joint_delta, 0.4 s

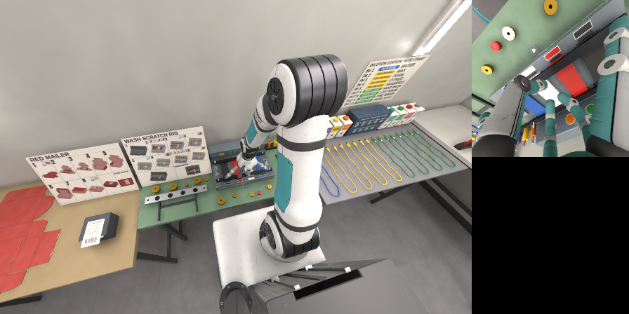R joints 0 20 137 -1 15 3, 447 3 117, 14 0 -99, 99 -2 14, 27, tips 0 -21 147, 113 -37 129, 13 17 146, -13 18 147, -113 -36 129. Torso joints 756. Base. Head -14 54. Camera 12 169 872, 56 -14 -81, -25 -97 0

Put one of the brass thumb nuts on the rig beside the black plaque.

R513477591500484486501t500501499i500500500m500500500r500500500l500500500 B500500500
